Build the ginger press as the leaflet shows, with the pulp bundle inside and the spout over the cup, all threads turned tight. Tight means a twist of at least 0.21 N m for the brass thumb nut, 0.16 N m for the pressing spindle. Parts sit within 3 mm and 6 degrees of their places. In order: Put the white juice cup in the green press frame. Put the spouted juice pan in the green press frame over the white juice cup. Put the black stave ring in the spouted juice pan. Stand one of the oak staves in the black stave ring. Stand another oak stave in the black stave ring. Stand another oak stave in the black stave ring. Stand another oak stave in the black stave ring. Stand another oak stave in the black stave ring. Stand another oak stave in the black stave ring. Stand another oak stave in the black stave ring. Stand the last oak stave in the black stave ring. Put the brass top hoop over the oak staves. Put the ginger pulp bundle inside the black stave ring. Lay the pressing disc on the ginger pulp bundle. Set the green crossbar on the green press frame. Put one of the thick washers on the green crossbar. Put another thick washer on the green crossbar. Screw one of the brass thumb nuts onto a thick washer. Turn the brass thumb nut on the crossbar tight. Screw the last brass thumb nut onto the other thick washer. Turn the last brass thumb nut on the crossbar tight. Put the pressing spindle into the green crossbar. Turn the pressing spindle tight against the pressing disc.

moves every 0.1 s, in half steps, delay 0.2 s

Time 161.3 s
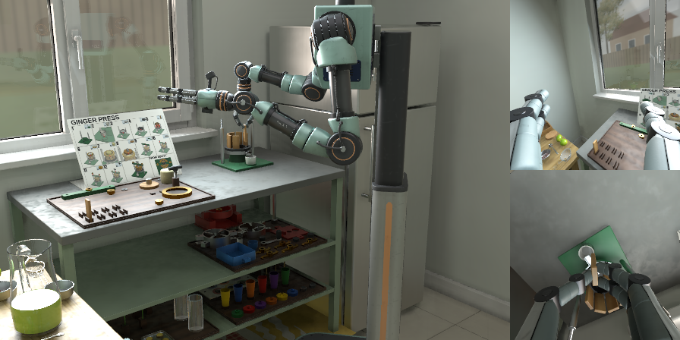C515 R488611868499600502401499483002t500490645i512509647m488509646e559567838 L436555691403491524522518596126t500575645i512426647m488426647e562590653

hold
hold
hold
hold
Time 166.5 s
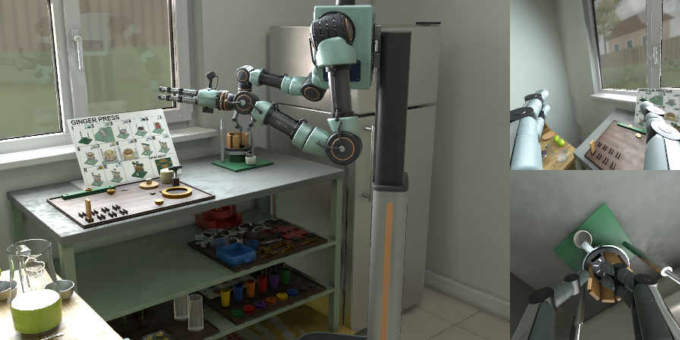C515 R485616873496599512400497494016t500483645i512516647m488516647e559567838 L436555692403491525523518596126t500575645i512426647m488426647e563590654

R496506473
hold
hold
R503498500
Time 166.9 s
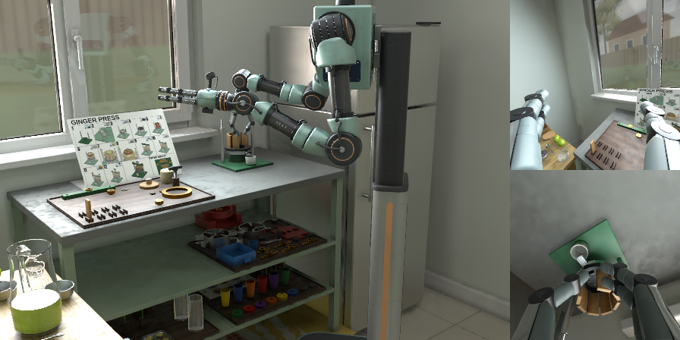C515 R482618863497598520402500482016t500483645i512516647m488516647e559575828 L436555691403492525523518596126t500575645i512426647m488426647e563590654

hold
B501501501
B504505508
B509512520
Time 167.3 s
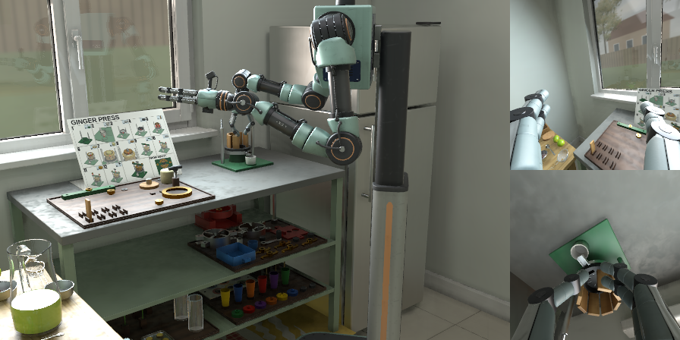C515 R483618863497598519402500482016t500483645i512516647m488516647e559575828 L436555692403491525523518596126t500575645i512426647m488426647e563590654

B516520533
B522528546
B527535557
B530541566
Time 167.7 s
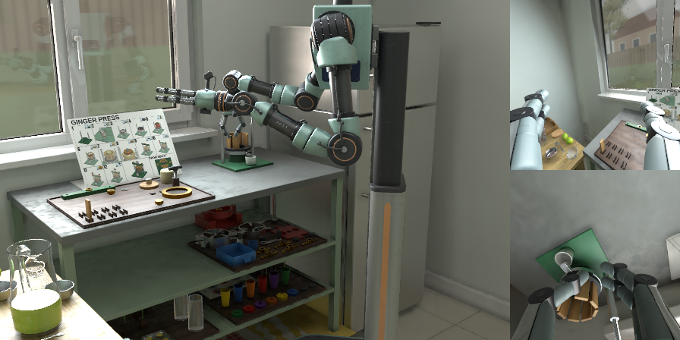C515 R469619853495598519403500475016t500483645i512516647m488516647e550575823 L434555679402491518517518597126t500575645i512426647m488426647e562590650

B533546573
B534549577
B536550580
B537552583
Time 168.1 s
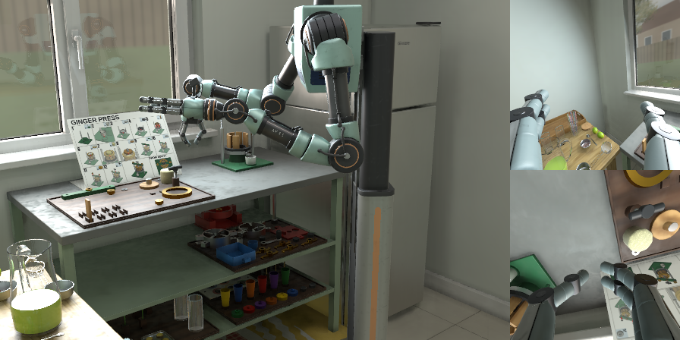C515 R429619813492598518410500457016t500483645i512516647m488516647e517575802 L427556636400492500498518598126t500575645i512426647m488426647e560589633

B536551582
B533548576
B532544571
B529539563
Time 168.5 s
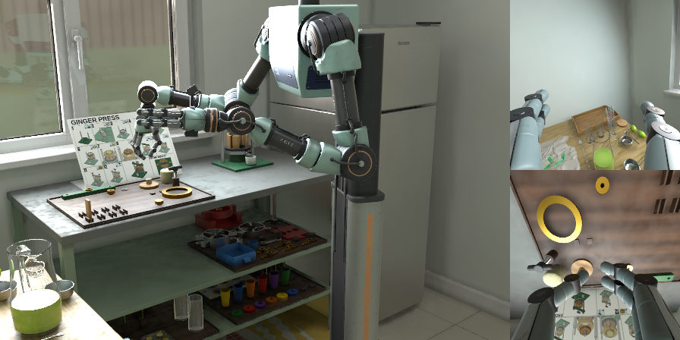C515 R394619758488598516422501438016t500483645i512516647m488516647e483575768 L433556585403492477476518595126t500575645i512426647m488426647e563589613

B524532553
B519525542
B513517529
B507509516
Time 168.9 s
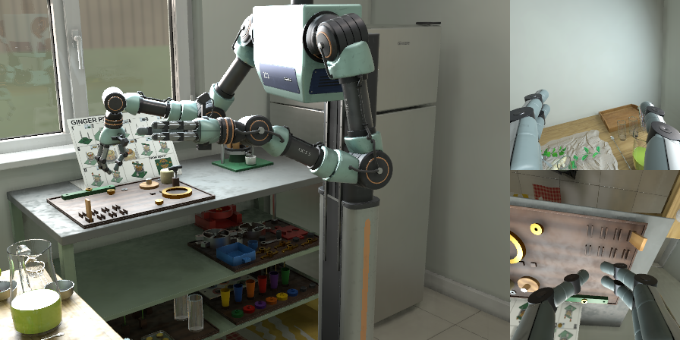C515 R377618712486598514433501425016t500483645i512516647m488516647e461575734 L446556547408492461460517590126t500575645i512426647m488426647e569589597

hold
hold
hold
hold
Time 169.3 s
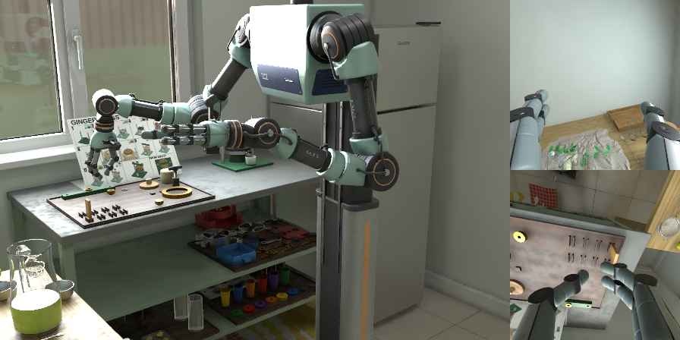C515 R375618701485598513437501423016t500483645i512516647m488516647e456575724 L450555539410491457456518588126t500575645i512426647m488426647e571589593

hold
hold
hold
hold
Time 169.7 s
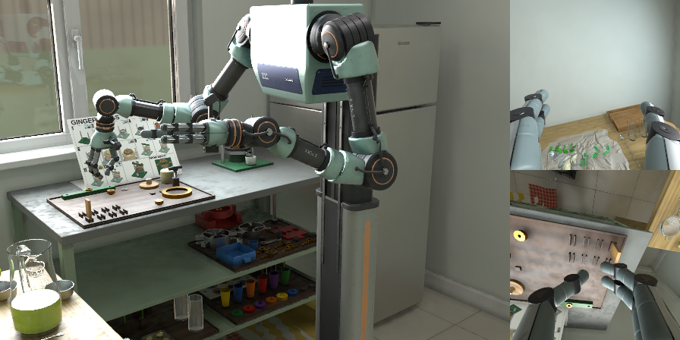C515 R374619702485598513437500423016t500483645i512516647m488516647e456575724 L449555540410492457456518588126t500575645i512426647m488426647e571590593

hold
hold
R485514487503510503500
R467532474508522506500
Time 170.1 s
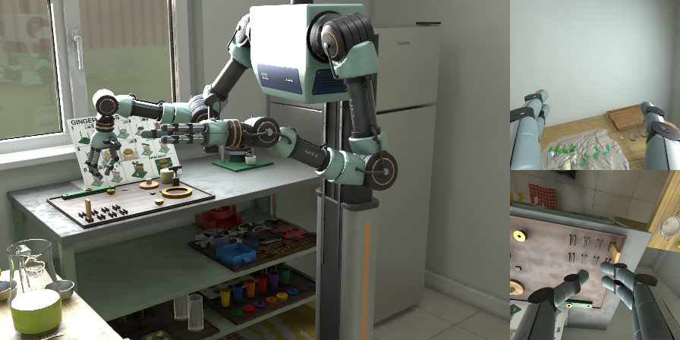C515 R375618702485598513437500423016t500483645i512516647m488516647e456575724 L449555540410491457456518588126t500575645i512426647m488426647e571589593

R452546464509528511500
R453548466511528512500
R465542473508522509500
R480534483505514507500
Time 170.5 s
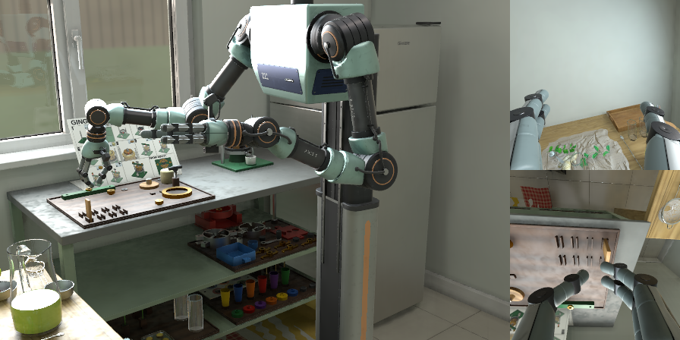C515 R367626697483597520426501433016t500483645i512516647m488516647e453575714 L449555540410492457456518588126t500575645i512426647m488426647e570590593

R492520494503506505500
hold
hold
hold
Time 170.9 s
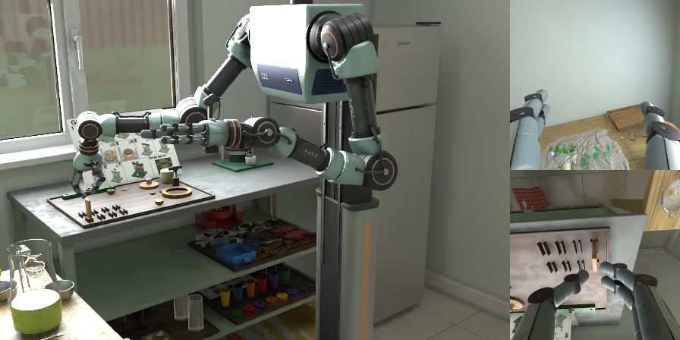C515 R363632694481595525420500440016t500483645i512516647m488516647e450574704 L449555540410492457456518588126t500575645i512426647m488426647e571589593

R502514501500502500500
R500530503
R502534501
R502524501
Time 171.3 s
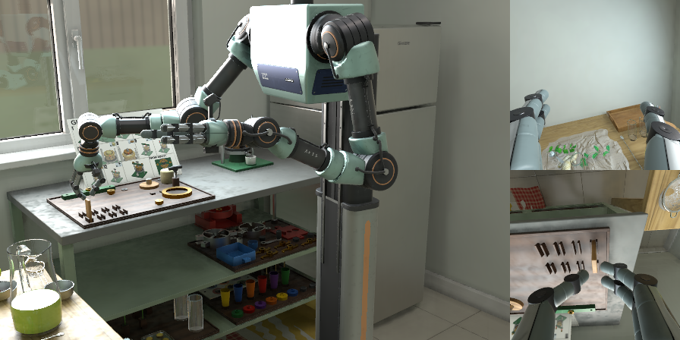C515 R363634694482595525420500440016t500483645i512516647m488516647e450574704 L449555540410491457456518588126t500575645i512426647m488426647e571589593

R503514500
R503506500
hold
hold
